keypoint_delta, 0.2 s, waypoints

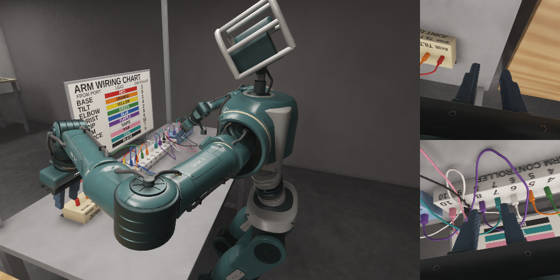R -153 454 1133, -62 76 21, -33 0 -94, 30. L -366 386 493, -32 94 12, -33 0 -94, 30. Base. Camera 598, 1 39 92, 100 -3 0

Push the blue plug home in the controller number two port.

R541478515522518492522518492 L500500500 B500500500
